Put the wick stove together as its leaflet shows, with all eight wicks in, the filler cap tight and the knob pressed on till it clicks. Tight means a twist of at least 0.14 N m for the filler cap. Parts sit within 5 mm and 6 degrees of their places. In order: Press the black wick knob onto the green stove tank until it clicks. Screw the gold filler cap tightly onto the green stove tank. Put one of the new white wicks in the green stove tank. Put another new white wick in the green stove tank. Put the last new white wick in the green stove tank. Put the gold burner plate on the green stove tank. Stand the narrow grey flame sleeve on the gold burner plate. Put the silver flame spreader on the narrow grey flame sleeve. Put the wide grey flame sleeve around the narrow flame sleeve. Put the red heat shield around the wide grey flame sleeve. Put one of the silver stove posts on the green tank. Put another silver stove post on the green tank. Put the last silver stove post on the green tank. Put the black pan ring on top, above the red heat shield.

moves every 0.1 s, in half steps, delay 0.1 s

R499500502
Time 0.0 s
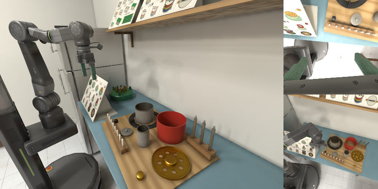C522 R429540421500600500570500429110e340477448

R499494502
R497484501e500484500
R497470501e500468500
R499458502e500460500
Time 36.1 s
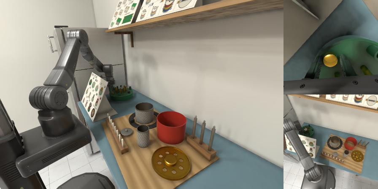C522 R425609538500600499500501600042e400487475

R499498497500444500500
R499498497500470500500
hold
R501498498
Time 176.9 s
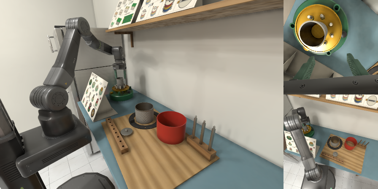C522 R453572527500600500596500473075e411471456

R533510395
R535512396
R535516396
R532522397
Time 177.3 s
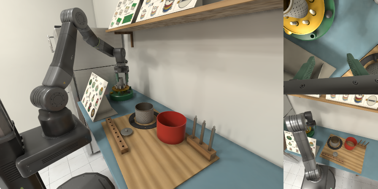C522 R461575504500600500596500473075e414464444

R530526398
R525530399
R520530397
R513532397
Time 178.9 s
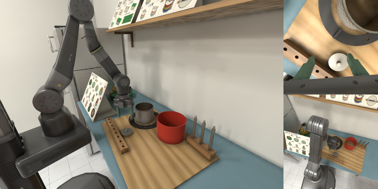C522 R473606418500600501596501473075e435461418

R508534439
R504528463
R502520482
hold
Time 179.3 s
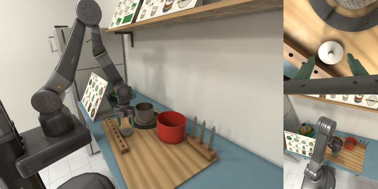C522 R475613406500600500596500473075e447467413

hold
R498500499
R498500499
hold
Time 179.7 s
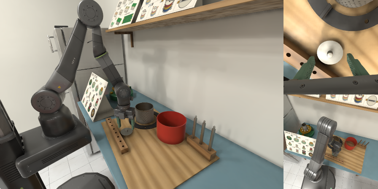C522 R475614406500600500596500473075e447467413

hold
R497498503
hold
R497500501
hold
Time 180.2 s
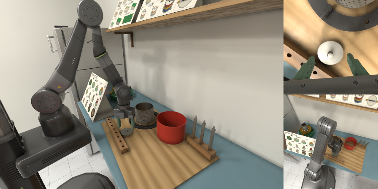C522 R475614407500600500596500473075e447467413

hold
R497512501500500500460
R497524501500500500460
R499528502500500500460
R498524499
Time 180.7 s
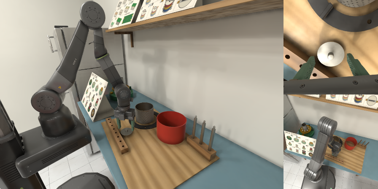C522 R475617407500600500596500473064e451471415

R498512499501500498477
hold
hold
hold
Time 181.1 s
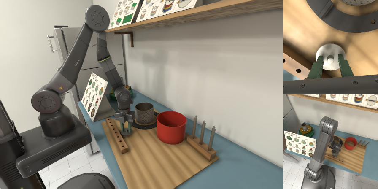C522 R475620407500600500596500473032e453472416

hold
hold
R498500499500500500480
hold
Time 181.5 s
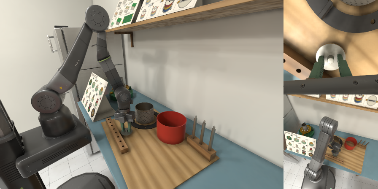C522 R475620407500600500596500473020e453472416

hold
hold
R499492504500500500495
R497478509
R495462528500500500504
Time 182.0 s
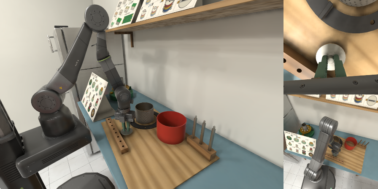C522 R475619407500600500596500473015e452471416

R494452555
R493446578
R491446590
R490448594
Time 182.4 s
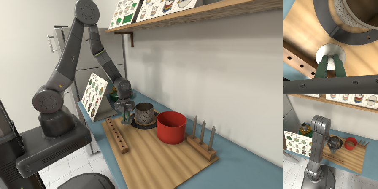C522 R473607423500600500596500473015e437463420

R489448596
R489450597
R491452598
R490454600
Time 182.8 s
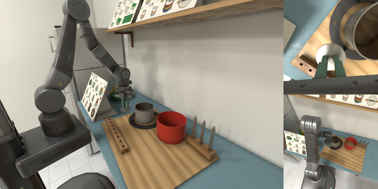C522 R471596444500600500596500473015e425459425

R488454599
R486456599
R484458598
R482460599
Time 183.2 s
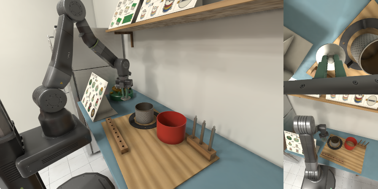C522 R469588464500600500596500473015e420459429

R477460600
R474460597
R470458596
R468458595
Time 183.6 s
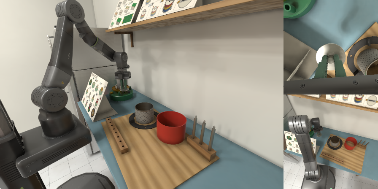C522 R463578489500600500596500473015e414460436

R466460594
R466464596
R467470599
R469480599
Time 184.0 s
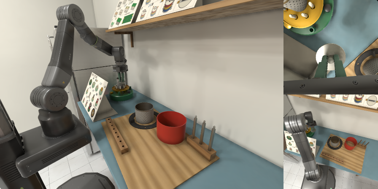C522 R456570510500600500596500473015e411464445

R470486602
R470492602
R472496602
R475500595
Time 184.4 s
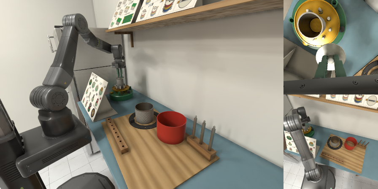C522 R449568533500600500596500473015e409473459

R479502582
R484504562
R491506541
R495504522
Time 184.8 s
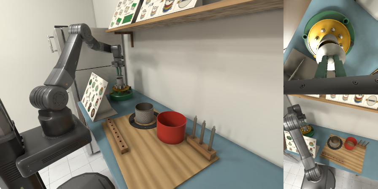C522 R446570548500600500596500473015e408482468

hold
hold
hold
hold
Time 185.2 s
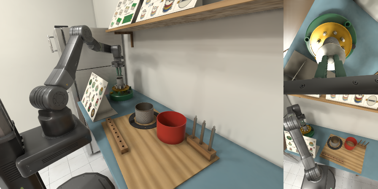C522 R446570549500600500596500473015e408483469

hold
R502498494
hold
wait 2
R499504497
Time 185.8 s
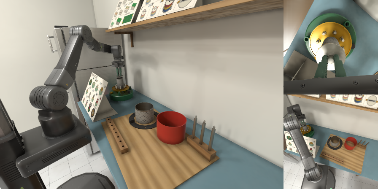C522 R446570549500600500596500473015e408482469

R499510496
R499514496
R501512496
R501512498
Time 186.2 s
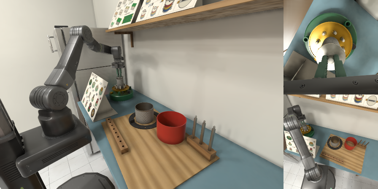C522 R446573549500600500596500473015e409483470

R499510497
hold
hold
hold
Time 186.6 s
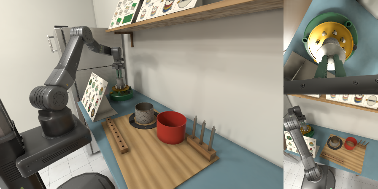C522 R446575549500600500596500473015e409484470

R501498496500500500514
R501498496500500500510
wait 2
R499496497
R499482497
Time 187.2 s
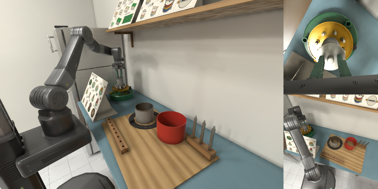C522 R446575549500600500596500473025e409484470

R502468494
R509470478
R518482458
R530494430
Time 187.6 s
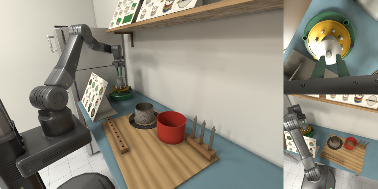C522 R448569545500600500596500473025e409480466

R539504410
R544510399
R545514397
R545516397
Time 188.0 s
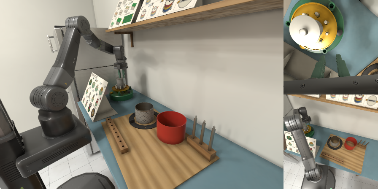C522 R457572524500600500596500473025e413471454

R543516396
R543518396
R542518398
R542518398
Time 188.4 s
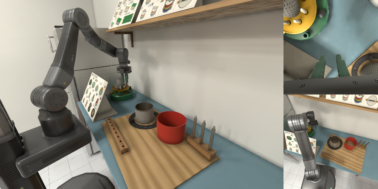C522 R467576502500600500596500473025e417465444

R540520398
R540524398
R540526398
R540526399
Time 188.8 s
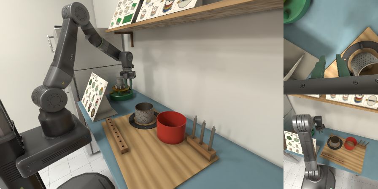C522 R475581482500600500596500473025e420462437

R538528399
R537530401
R537532403
R533532414
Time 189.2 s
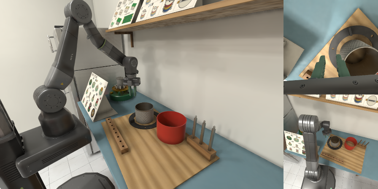C522 R485588458500600501596501473025e429462428

R525530430
R515526454
R508520475
R502512488
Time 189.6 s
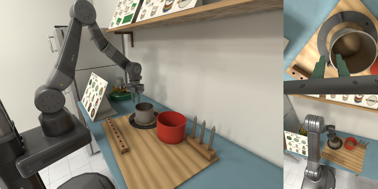C522 R489594447500600500596500473025e434464426

hold
R498498499
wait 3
R497498501
R496498501
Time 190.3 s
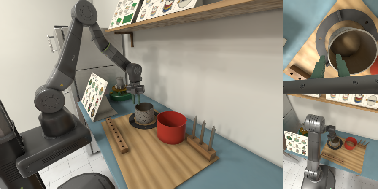C522 R489595447500600500596500473025e435464426

hold
hold
R498500499
hold
R496504501
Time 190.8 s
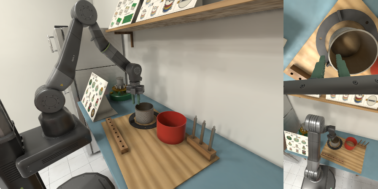C522 R489595447500600500596500473025e435464426

R492514499
R492526499
R494532498
R498532499
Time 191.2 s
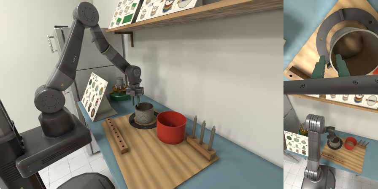C522 R488600447500600500596500473025e437466429

R498526499
R498518499
hold
hold
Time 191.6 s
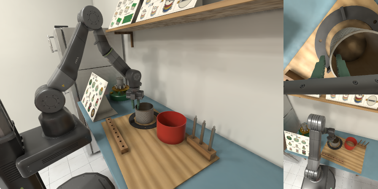C522 R488605447500600500596500473025e440468431

hold
R498498499500500500475
hold
hold
hold
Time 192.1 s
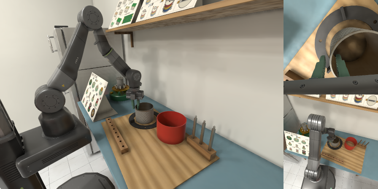C522 R488605447500600500596500473004e440468431

hold
hold
R498490499
R498472499
R492452506
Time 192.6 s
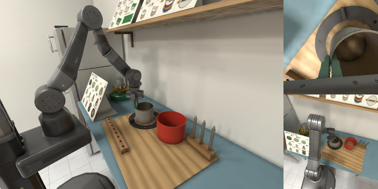C522 R488602447500600500596500473004e438467429

R479438518
R465434535
R451436551
R441442563
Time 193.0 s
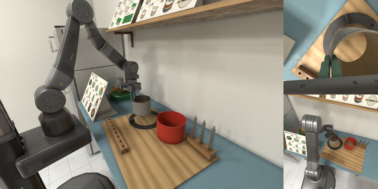C522 R481589454500600500596500473004e426460427

R435446569
R434450571
R437454570
R437456570
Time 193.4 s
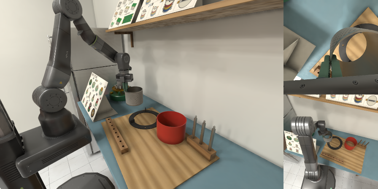C522 R469579468500600500596500473004e417457426

R436456571500498500500
R434454573500496500500
R434456571500494500500
R431456568502490501500
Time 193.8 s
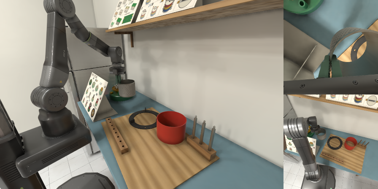C522 R453568486500600499597500475004e406455428

R430454563502490501500
R427452560500490500500
R424452557500488500500
R425452555500488500500
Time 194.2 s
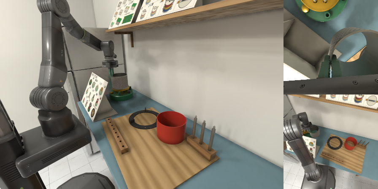C522 R439560498500600499598500482004e401454428

R427452556502488501500
R434454565502488501500
R446460575500488500500
R467470586500488500500
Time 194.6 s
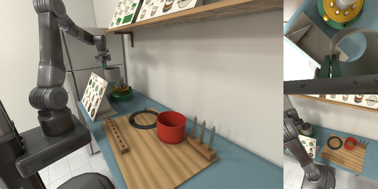C522 R423549512500600500600500491004e395455431

R491484596500490500500
R513496599500494500500
R529506596502496501500
R537512586
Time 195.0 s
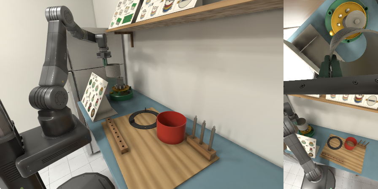C522 R423547536500600499600500498004e396465451

R535514571503498499500
R530512550
R522508530
R512504515
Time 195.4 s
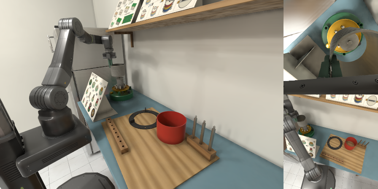C522 R429550548500600500600500499004e399473461

hold
R501496498
hold
hold
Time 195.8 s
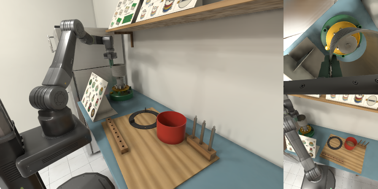C522 R430551550500600500600500499004e400475463

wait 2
R502498494
hold
R501496496
hold
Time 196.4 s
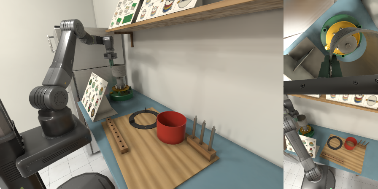C522 R431551549500600500600500499004e400475463

hold
R499510497
R499526496
R499544496
R501556496
